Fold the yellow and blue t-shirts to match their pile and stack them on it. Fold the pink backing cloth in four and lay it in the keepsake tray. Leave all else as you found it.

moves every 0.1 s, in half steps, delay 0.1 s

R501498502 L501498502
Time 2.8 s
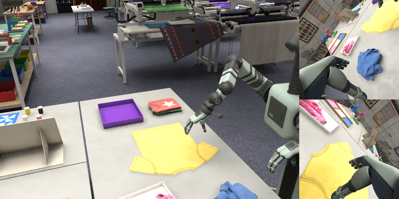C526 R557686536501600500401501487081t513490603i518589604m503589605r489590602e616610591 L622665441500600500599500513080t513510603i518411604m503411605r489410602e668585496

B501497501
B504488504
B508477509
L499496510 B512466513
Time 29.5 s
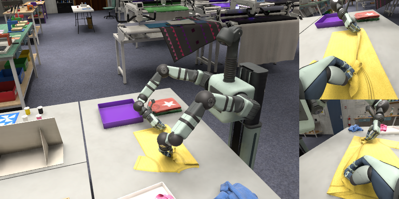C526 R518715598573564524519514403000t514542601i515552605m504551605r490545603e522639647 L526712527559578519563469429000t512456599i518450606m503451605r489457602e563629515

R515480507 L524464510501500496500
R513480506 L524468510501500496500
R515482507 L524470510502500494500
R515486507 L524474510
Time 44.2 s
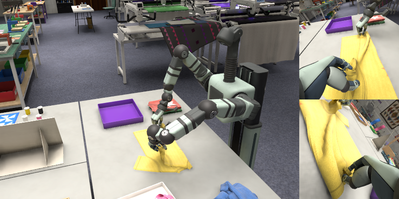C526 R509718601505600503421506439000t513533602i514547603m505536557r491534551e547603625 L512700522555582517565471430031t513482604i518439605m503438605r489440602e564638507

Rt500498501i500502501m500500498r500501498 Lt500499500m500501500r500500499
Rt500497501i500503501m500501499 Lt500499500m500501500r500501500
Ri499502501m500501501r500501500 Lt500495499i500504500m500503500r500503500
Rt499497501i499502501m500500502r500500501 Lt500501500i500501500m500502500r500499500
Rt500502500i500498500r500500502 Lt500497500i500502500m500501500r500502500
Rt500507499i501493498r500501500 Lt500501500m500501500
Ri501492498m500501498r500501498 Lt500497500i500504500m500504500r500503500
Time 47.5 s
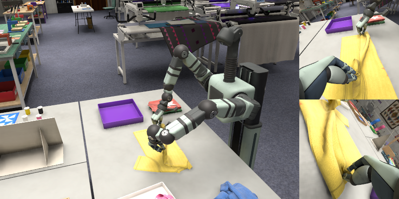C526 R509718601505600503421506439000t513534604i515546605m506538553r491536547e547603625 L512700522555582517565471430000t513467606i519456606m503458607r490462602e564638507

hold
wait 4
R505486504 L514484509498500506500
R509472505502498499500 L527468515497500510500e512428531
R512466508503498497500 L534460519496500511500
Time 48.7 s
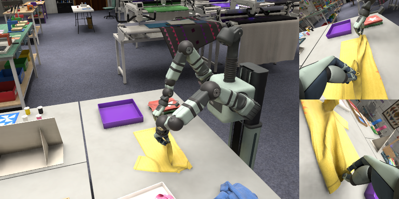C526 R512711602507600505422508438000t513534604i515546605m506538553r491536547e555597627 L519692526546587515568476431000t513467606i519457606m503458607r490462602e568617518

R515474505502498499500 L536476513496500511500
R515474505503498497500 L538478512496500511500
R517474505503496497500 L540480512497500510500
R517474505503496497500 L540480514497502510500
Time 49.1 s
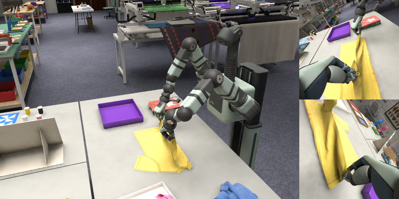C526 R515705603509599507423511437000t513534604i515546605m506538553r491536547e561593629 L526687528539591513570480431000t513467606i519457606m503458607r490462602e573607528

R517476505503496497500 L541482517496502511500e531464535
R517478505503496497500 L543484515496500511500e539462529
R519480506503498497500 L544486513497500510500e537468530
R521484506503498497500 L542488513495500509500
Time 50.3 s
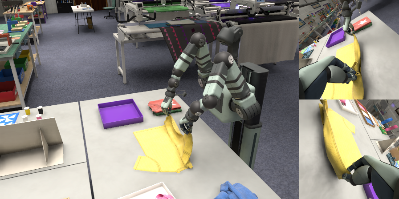C526 R527699607516598515428522434000t513535604i515546605m506538553r491536547e572588631 L549684536525596508572487432000t513467606i519457606m503458607r490462602e588593546

R521518506503500497500 L529524507
R521522506503500497500 L525528506
R519524506503500497500 L521530506
R513514504 L513518506
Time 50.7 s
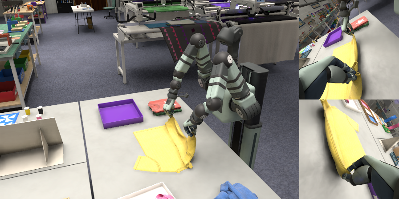C526 R531703609519597517428525435000t513535604i515546605m506538553r491536547e571589629 L555690538525596508572487432000t513467606i519457606m503458607r490462602e587594547

R506504502
L504500501
hold
hold
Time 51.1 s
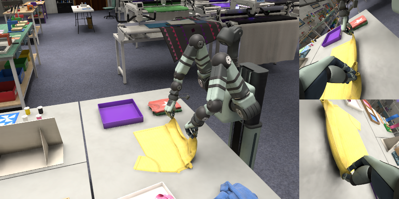C526 R533705609519597518429526435000t513535604i515546605m506538553r491536547e570589628 L556692538525596508572487432000t513467606i519457606m503458607r490462602e586595547

hold
hold
hold
R504492501503496497500 L506480502501500496500
R504486501506490494500 L510462503502500492500
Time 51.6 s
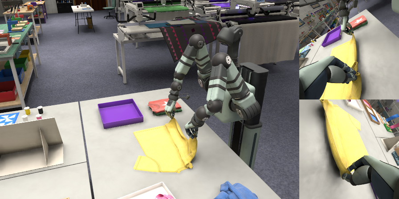C526 R533705609520596518429527435000t513535604i515546605m506538553r491536547e570589628 L557692538526596508572486432000t513467606i519457606m503458607r490462602e586595547

R504484501506488494500 L511458504503500490500
R506486502506488494500 L510462503504500489500
R506488500508488494500 L508466502504500489500
R506492500509490492500 L510474503504500489500
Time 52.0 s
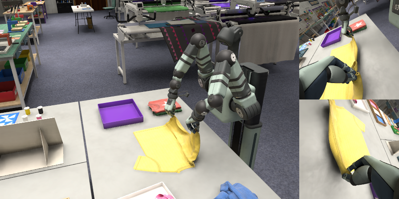C526 R533702609523594525437534430000t513535604i515546605m506538553r491536547e572588629 L559684539533594510571483432000t513467606i519457606m503458607r490462602e591592548

R506494500509490492500 L510482503504500489500
R506496502506490494500 L510488503503500490500
R508498502506492495500 L511494504502500494500
R508500502505496497500 L513498504501500496500
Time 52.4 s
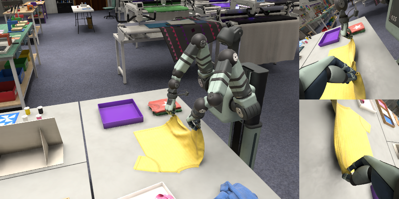C526 R534700610525591532444541428000t513535604i515546605m506538553r491536547e573588628 L560680539540591512569479431000t513467606i519457606m503458607r490462602e593591547

R508502502505498497500 L513502504501500496500
R507504504503498497500 L513506504
R507506504503498497500 L513510506501500498500
R508508502503498497500 L513510506
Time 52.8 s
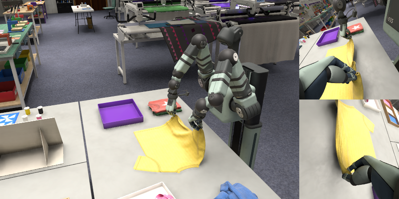C526 R536701610527590535446544428000t513535604i515546605m506538553r491536547e573589627 L563681540542590513569478431000t513467606i519457606m503458607r490462602e593591547

R508510500502498499500 L513514506501500498500
R510512501502498499500 L513518504e482510503
R510514503505496497500e483506501 L513524504501500498500
R510516503505496497500e478506504 L512528502501500498500
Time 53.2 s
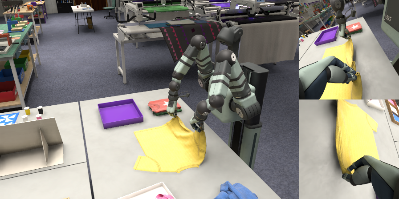C526 R537704611528588538448547428000t513535604i515546605m506538553r491536547e572590625 L566685541543589514568477431000t513467606i519457606m503458607r490462602e591592548

R508518502503498497500 L513534504501500498500
R508518502503498497500 L513536504501500498500
R506510502 L510524503
hold
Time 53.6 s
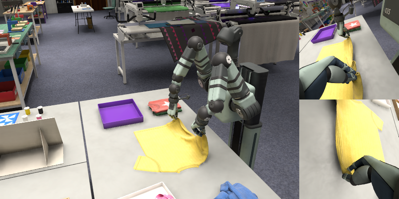C526 R539708611529586541451550429000t513535604i515546605m506538553r491536547e567591624 L568692542545588514568476431000t513467606i519457606m503458607r490462602e586594547

hold
hold
hold
hold
L500500500
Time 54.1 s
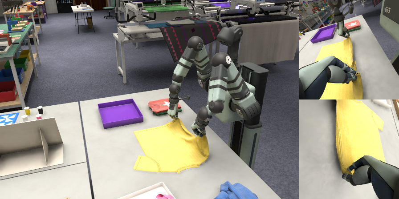C526 R539708611529586541451550429000t513535604i515546605m506538553r491536547e567591624 L568692542545588514568476431000t513467606i519457606m503458607r490462602e585595547

R500500500 L498498499
hold
hold
hold
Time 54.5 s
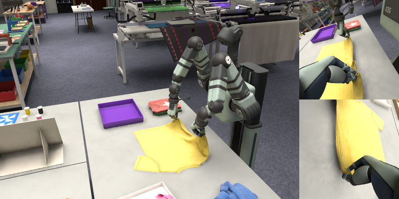C526 R539708611529586541451550429000t513535604i515546605m506538553r491536547e567591624 L568692542545588514568476431000t513467606i519457606m503458607r490462602e585595547

hold
R496494501500502500500 L490494497501500498500
R489490501 L481490494502500494500
R484492499502502499500 L478490491502500494500
R484494497502502499500 L478490491502500494500
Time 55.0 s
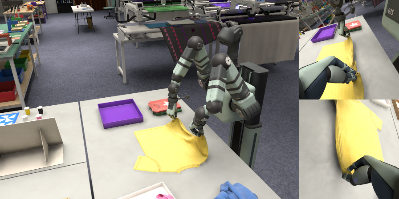C526 R537706611529586541450551429000t513535604i515546605m506538553r491536547e567591624 L565691541547587515567475430000t513467606i519457606m503458607r490462602e585595545

R484492497502504501500 L478492491502500494500
R486492498 L479494494502500494500
R486496498501502498500 L477494493502500494500
R486498498501502498500 L477496493502500494500
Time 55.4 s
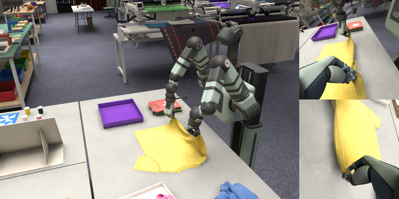C526 R533705610531585542449552431000t513535604i515546605m506538553r491536547e566592624 L560689539551584516566473430000t513467606i519457606m503458607r490462602e583596541

R484498497502504499500 L477498493502500494500
R485500500 L478500491502500494500
R486500498502504499500 L478500491502500494500
R486500498 L477502493502500494500
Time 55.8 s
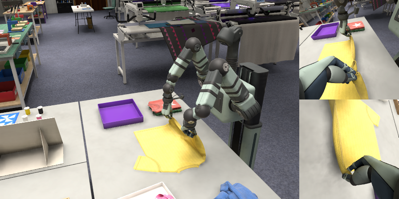C526 R530705610533584542448554433000t513535604i515546605m506538553r491536547e564593624 L554689536555582517565471430000t513467606i519457606m503458607r490462602e580598536

R486502498502504499500 L477506493502500494500
R484504497502506499500 L478508491502500494500
R484504497502504499500 L475510492502500494500
R486506498503504497500 L475512492502498494500
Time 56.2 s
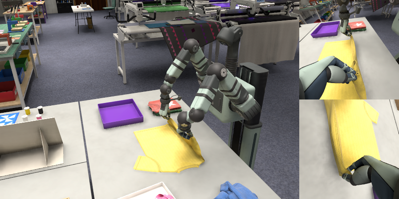C526 R526706609535583543447556436000t513535604i515546605m506538553r491536547e561594623 L549691535559579518563469429000t513467606i519457606m503458607r490462602e577602531

R487506496503504497500 L477514493502500494500
R487506496502504499500 L477514493501500496500
R488506498502504499500 L477514493501500496500
R490508499502506499500 L480514492502500494500
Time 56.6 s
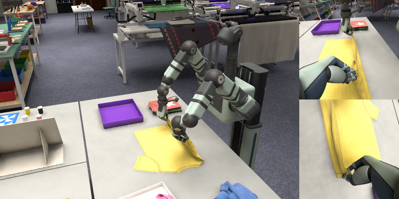C526 R523707608538581544446558439000t513535604i515546605m506538553r491536547e558597621 L543694533562576519562467429000t513467606i519457606m503458607r490462602e573608525

R490508497502506499500 L483516493502500494500
R489508496503504497500 L485516493502498494500
R490508497501504496500 L485518495501500496500
R490508497501504498500 L482520497501500496500
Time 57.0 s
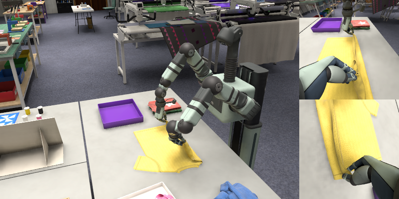C526 R520709607542580544445561442000t513535604i515546605m506538553r491536547e555599620 L539697531566573521561466428000t513467606i519457606m503458607r490462602e570614519

R490510499502504499500 L484520497502500494500
R492512500502504499500 L487518496502500494500
R492512498502506499500 L487520496501500496500
R492512498503506497500 L487524496501500496500
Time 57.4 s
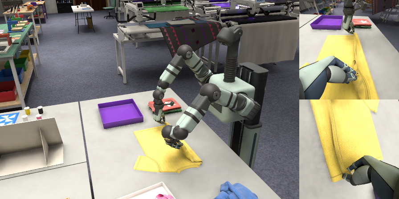C526 R518712606544578543444562445000t513535604i515546605m506538553r491536547e552602619 L535702530568570522559464428000t513467606i519457606m503458607r490462602e567621515

R494512498503504497500 L489524496502500494500
R494512500502504499500 L489522496
L494514498501500498500
hold
